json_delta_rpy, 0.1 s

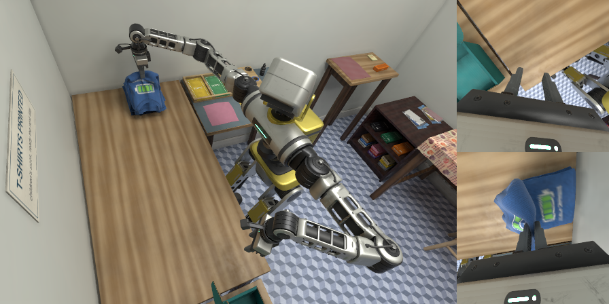R 360 -620 198, 0 -2 -100, -9 -100 2, 8. L 304 296 174, 16 -20 -97, -77 -64 0, 40. Base. Camera 626 462 1028, -40 -48 -78, -86 48 15

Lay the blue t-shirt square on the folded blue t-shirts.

{"right": {"position": {"x": -0.1, "y": -5.2, "z": -3.3}, "rotation": {"roll": -0.3, "pitch": 0.0, "yaw": -0.1}, "grip": 0.05}}
